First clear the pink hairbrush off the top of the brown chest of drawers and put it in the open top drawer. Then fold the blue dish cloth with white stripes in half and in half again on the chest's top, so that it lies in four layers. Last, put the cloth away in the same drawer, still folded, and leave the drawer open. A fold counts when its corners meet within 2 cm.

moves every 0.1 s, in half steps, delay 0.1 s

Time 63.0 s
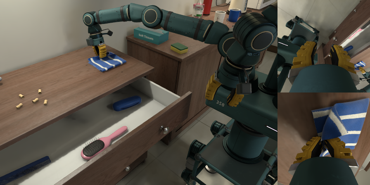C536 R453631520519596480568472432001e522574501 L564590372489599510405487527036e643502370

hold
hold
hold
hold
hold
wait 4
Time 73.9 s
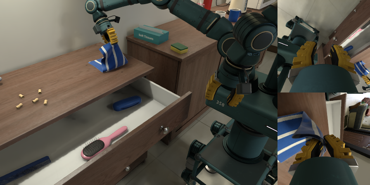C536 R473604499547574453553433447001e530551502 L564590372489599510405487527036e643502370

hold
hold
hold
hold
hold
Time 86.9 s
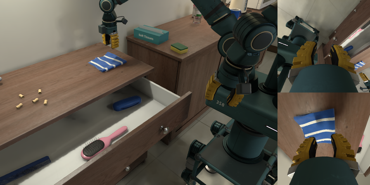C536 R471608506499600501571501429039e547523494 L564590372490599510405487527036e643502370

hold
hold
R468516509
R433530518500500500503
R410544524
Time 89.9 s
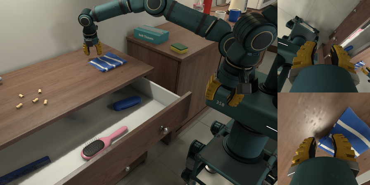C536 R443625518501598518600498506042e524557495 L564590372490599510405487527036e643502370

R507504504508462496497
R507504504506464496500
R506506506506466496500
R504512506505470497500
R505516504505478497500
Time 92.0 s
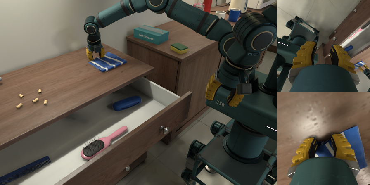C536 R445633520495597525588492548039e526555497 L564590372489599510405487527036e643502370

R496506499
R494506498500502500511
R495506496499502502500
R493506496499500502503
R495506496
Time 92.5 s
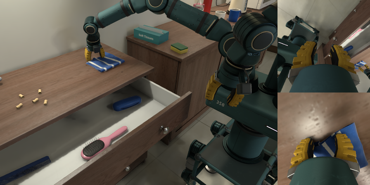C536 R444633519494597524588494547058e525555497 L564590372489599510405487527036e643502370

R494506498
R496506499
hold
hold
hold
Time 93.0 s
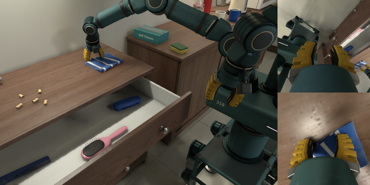C536 R443633519493597524588494547058e525556496 L564590372489599510405487527036e643502370

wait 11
R501508498497500503500
R503508499496500507500
R502508501496500505500
hold
hold
R501506498
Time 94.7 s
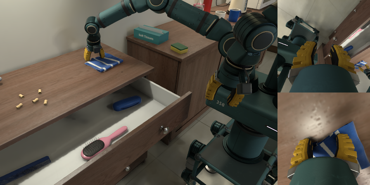C536 R443633519490597522588499547059e526555498 L564590372489599510405487527036e643502370

hold
hold
R500508500499500504500
R500508500496500507500
hold
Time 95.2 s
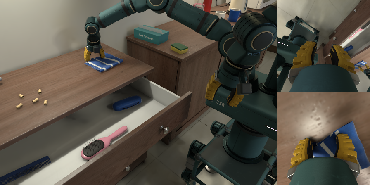C536 R443633519489597522588499547059e526554498 L564590372489599510405487527036e643502370

hold
hold
R501500498501500498500
R501492498502500494490
R496490501502500494490
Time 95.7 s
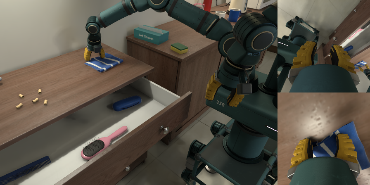C536 R444633519488597521588501547059e527553498 L564590372489599510405487527036e643502370

R493494502
R493508502
R496516501502500501500
R498514499502500501497
R501508498
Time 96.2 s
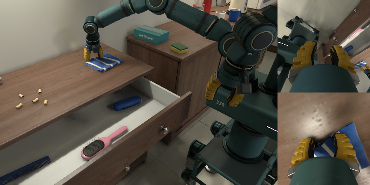C536 R442633519490597522588498547051e525556497 L564590372489599510405487527036e643502370

hold
hold
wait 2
R499510497
R497510497497500501506
R495510496
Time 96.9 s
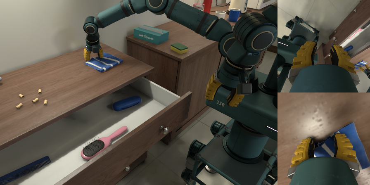C536 R442633519490597523588498547050e525556497 L564590372489599510405487527036e643502370

R495510496500500500510
R495512496500500500500
R496508499
hold
R498510499500500500497
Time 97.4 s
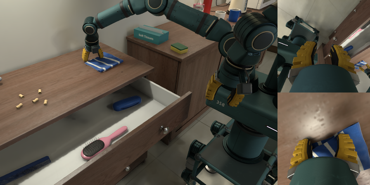C536 R441634518490597522588498547062e525557497 L564590372489599510405487527036e643502370

hold
hold
hold
hold
hold
R500492500
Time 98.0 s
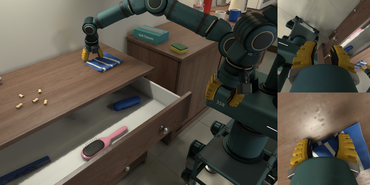C536 R441634518490597523588498547062e524557496 L564590372489599510405487527036e643502370

R501474498497502501495
R504458495497506501500
R510454489496512499500
R515456480492522498500
R519464473489530496490
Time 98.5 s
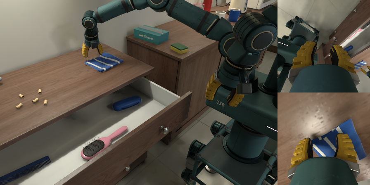C536 R442625517491597521591499542058e526553496 L564590372489599510405487527036e643502370

R522464469489534494500
R526464466489536494493
R526462466489536496500
R524466470489532496500
R514478482492520498500
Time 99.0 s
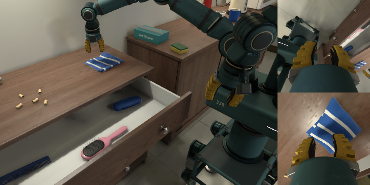C536 R449616508499599512599499512045e529545494 L564590372490599510405487527036e643502370

R504492493
hold
hold
R512508495498516499500
R524516491497530501500
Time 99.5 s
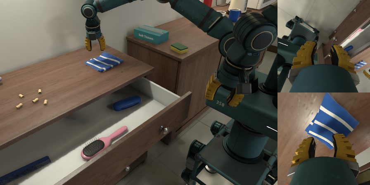C536 R450614507501600510600498505045e530543494 L564590372489599510405487527036e643502370

R529518488497536503500
R529516488497536503500
R529516488495536503500e517482507
R529518488495538503497
R531518489495538503500
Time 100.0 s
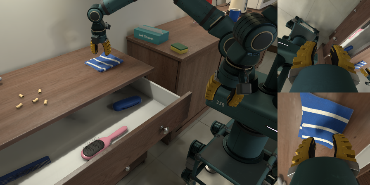C536 R457619504501600506596500473045e534537494 L564590372490599510405487527036e643502370

R530518486495536503500
R530518486496536501500
R527518488496536501500
R525520487495536503500
R522524490497534503500
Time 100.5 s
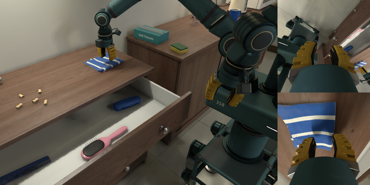C536 R465624501501600501582500443044e537533494 L564590372490599510405487527036e643502370

R516534495497522501500
R509542497
R504542499
R501530498
R501516498
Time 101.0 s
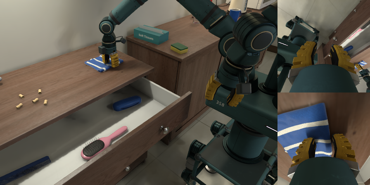C536 R468633499500600500574500433044e537534494 L564590372490599510405487527036e643502370

hold
R500504500
hold
R500504500500500500489
R497504501
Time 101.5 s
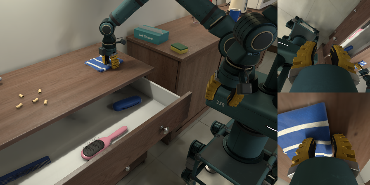C536 R468633499500600500574500433044e536535494 L564590372489599510405487527036e643502370

R494504504501498498481
R494504506499498497500
R494504506498500499490
R494504506
R492506506500500500490
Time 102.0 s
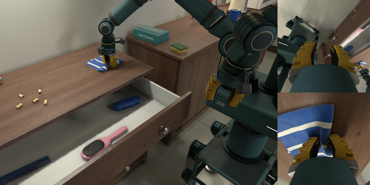C536 R466634501499600500574501433020e535536494 L564590372489599510405487527036e643502370

R488504511501500498490
R487504513501500498493
R491502510500498500494
hold
hold
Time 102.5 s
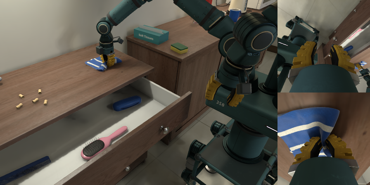C536 R464634503500600500574501433006e534538495 L564590372489599510405487527036e644502370

hold
R500502500498500499490
hold
hold
R500490500
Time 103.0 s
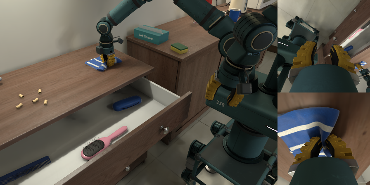C536 R464634503500600500574500433004e534538495 L564590372489599510405487527036e644502370

R499478502
R494460504
R491446508
R489438509
R491440510
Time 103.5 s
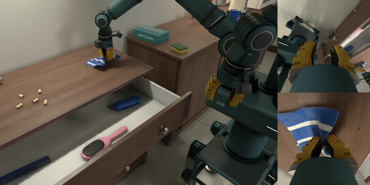C536 R463624504500600499574500433002e536535495 L564590372489599510405487527036e643502370

R491440508
R494440506
R494438504
R494440504
R494440504
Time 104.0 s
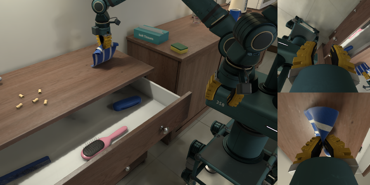C536 R461609506500600499574500433002e539531494 L564590372489599510405487527036e643502370

R495440503
R497452501
R500468500
R499484502
R500494500
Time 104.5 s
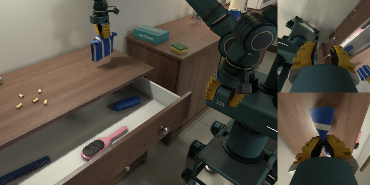C536 R460596506500600500574500433002e541528492 L564590372489599510405487527036e643502370

hold
hold
hold
hold
hold
